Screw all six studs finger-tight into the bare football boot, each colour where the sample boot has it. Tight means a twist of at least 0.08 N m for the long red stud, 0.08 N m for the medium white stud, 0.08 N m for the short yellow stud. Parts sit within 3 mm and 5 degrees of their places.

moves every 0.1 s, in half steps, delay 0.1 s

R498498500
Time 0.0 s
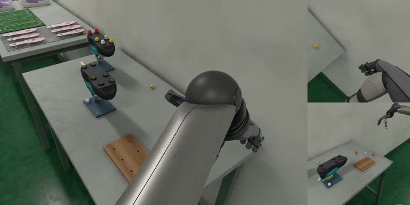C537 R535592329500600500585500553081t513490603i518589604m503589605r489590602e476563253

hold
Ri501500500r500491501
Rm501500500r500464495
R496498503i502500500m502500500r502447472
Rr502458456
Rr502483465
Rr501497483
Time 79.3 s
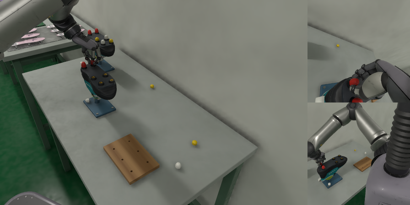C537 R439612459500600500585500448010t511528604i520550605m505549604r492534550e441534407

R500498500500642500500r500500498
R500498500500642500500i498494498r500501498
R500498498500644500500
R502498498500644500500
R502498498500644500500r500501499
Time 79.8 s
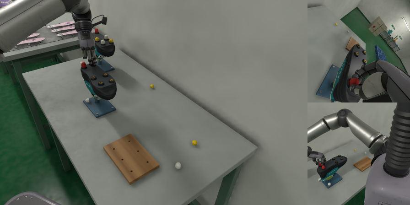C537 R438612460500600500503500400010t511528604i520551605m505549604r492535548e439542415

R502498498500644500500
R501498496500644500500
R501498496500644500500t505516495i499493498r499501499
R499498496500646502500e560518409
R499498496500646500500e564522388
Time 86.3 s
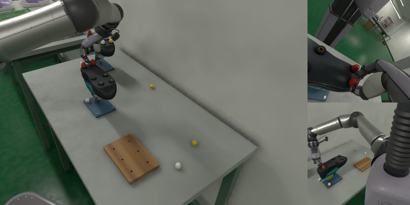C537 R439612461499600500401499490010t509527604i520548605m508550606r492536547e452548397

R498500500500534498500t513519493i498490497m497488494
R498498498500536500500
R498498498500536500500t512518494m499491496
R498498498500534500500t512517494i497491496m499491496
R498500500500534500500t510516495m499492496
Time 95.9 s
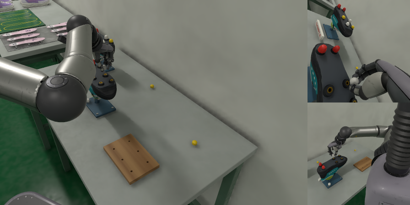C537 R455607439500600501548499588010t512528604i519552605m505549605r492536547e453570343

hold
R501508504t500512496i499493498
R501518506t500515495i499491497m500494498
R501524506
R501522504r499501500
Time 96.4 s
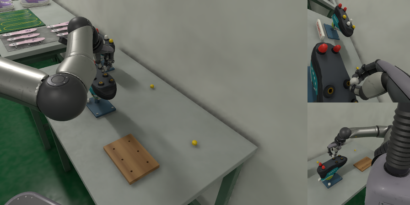C537 R455610440500600501548499588009t511529604i520551605m505548605r492536547e453570344

R498518502t502515495m500493497
R498512500
R498508500
hold
Rt504515495i498491497m500496498
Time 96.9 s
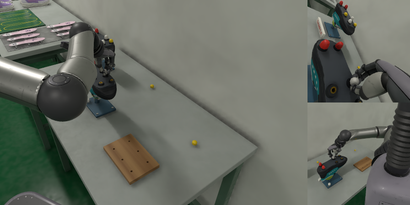C537 R455612439500600501548499588008t510529604i520551605m505547604r491537547e453570344

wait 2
R496500503498546500500
R496500503498590500500t505515495
R496500503500626500500
R497500505500638498500
R497500505500644498500
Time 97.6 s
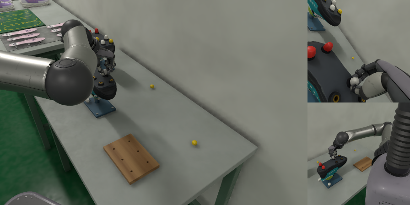C537 R455612439499600500591500541008t510529604i520551605m505547604r491537547e457560358

R497500506500644498500t506515495i498490497m500496499
R497500506500644498500e484438637
R497500506498644498500e471434625
R499500504498644498500e457428615
R501500504498646498500t507516494e453436597
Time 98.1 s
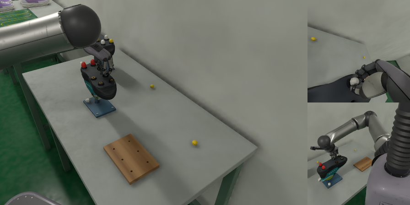C537 R453612439500600500584500446008t510529604i519551605m505547604r491537547e454544387

R501500504500646498500
R501500504500646498500
R502500502500646498500
R502500502500646500500
R502500502500644500500
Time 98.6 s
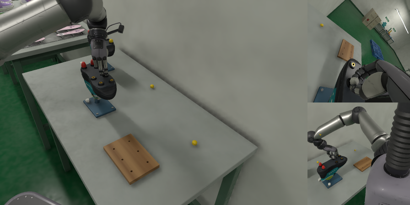C537 R453612441500600499477499403007t511529604i519551605m505546605r491537547e450542396

R502500500500644500500
R502500498500644500500t506515495i498488496m500497499
R502500498500646500500
R499500496500646500500
R499500496500646502500
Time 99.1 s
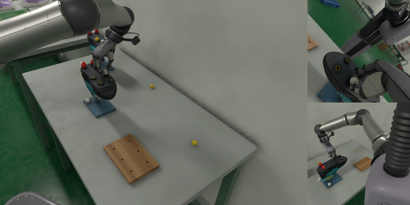C537 R454612442500600500403500477008t511529604i519551606m505546604r491537547e455546382

R499500496500646502500e514538363
R497500494500642502500t506514495i499490496m500498499
R495496497500610502500t502506499i500496499m500499500
R494494499502566502500t500499500i499500500m500501500
R495492497500494502500t500498500i499502500m500502500
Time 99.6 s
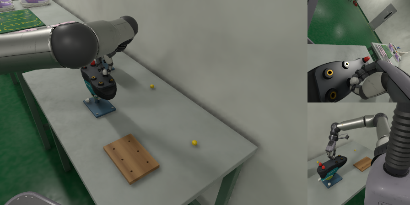C537 R455612441500600500423499564009t510528604i519552606m504547605r491537547e457555358

R496494499500426500500t501497500i499503500m500503500
R494494501500378500500t501496500i500503500m500503500
R492496503500358502500t501494500i500505499m500508499r500499503
R494496501500356502500i501504499m501509499r501498505
R496498501500356502500i501502500r501498506
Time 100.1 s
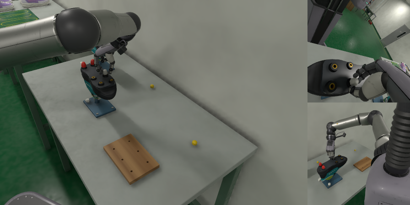C537 R454611441500600500400500499022t511522604i519558605m504555605r491536549e456546379

R496498503500356500500t501499500i501500500m501502500r500499505
R496498503500356500500
R496498501500358500500m500499501
R496498501500358500500
R498498500500358498500e479464521
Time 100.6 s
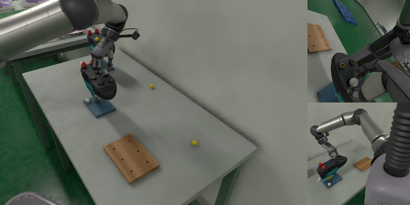C537 R453611441499600499467499406026t512521604i520558605m505559605r491534555e451542396

R498498500500356498500r500499501
R498498498498356498500
R497498496498358500500
R498498498500358500500
R498498498500358500500
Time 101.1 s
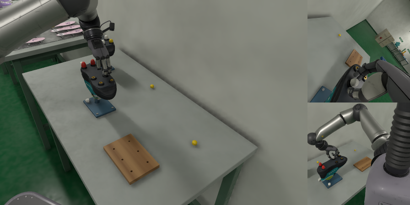C537 R454611440501600499562499421026t512521604i520558605m505559606r491533556e450535391

R498498500500358500500
R496498501500358500500e528530381
R496498501500360500500
R498498498500362500500e527608345
R498498500502372498500
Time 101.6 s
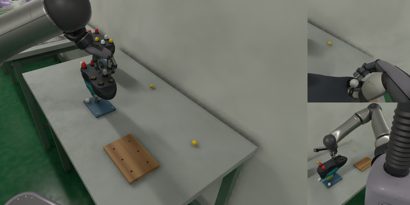C537 R455611439500600500595500530026t512521604i520558605m505558606r491533556e455544364

R494500503502384498500
R495500505502396498500t500502500i500498500m500497499e482674414
R497500505500420498500t500504500i500496500m500494499
R502500500500450498500i500496500m500495500
R502498500500476498500t500504500i500496500m500496500
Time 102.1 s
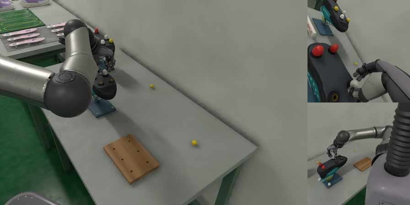C537 R455611440500600501554499584020t512523604i520556605m505554605r491533556e453574345

R500500500500490500500t500503500i500496500m500496500
R498500500t500499500i500496500m500495500
R498500500i500495500
Ri500495500m500501500
R498500500500504500500i500495500
